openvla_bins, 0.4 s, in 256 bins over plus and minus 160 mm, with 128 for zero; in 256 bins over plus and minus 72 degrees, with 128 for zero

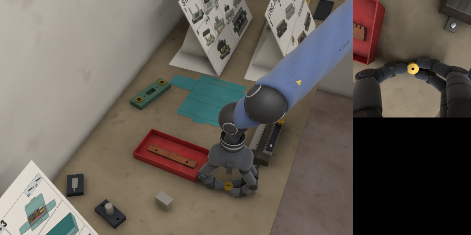R 138 193 1216, 1 72 69, 99 10 -13, 17, tips 0 -21 158, 15 19 160, -15 17 159. Base. Camera 987, -1 -72 -69

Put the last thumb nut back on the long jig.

128 116 117 128 120 121 3 128 128 128 128 128 128 128 128 128 128 128 128
